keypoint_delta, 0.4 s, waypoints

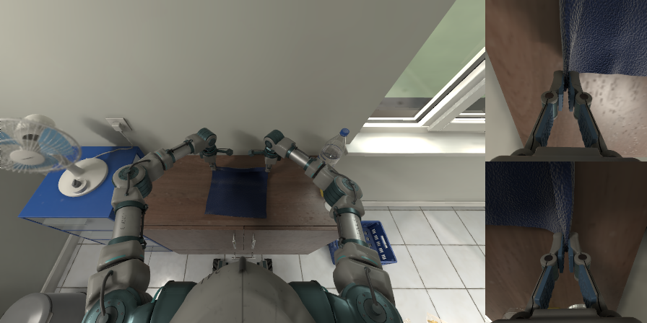R 131 796 507, 0 100 -1, 3 1 100, 4. L -149 796 518, 1 100 -1, -3 -1 -100, 4. Base. Head 0 55. Camera 1658, 0 82 57, 100 0 0

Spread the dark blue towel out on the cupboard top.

R500537523501501506500500497 L499537521499501506499501497 B500500500 E501500
